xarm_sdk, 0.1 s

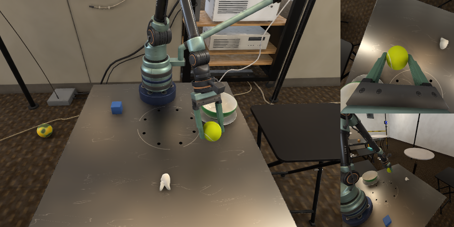R 363 178 99, 39 19 -90, 29 -95 -8, 58. Camera 831 25 570, -77 3 -64, 4 100 0
arm.set_servo_cartesian([362.7, 178.3, 99.1, -174.9, -25.6, 14.6])
arm.set_gripper_position(621)

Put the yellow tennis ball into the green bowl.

arm.set_servo_cartesian([310.1, 195.4, 114.0, -175.9, -20.3, 20.7])
arm.set_gripper_position(596)
